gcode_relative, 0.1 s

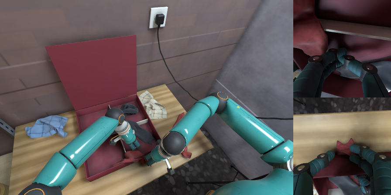R 379 100 781, 16 6 -99, -2 100 6, 29, tips 0 -23 145, 12 23 147, -12 23 147. L 474 154 768, -21 -31 -93, 98 -2 -22, 0, tips 0 -1 143, 12 1 145, -12 -1 146. Base. Camera 224 278 1447, 56 -34 -75, -43 -90 8

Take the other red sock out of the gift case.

T1 G91 G1 X-0.3 Y-0.6 Z-3.5 A0.8 B-0.4 C0.0 S29.4
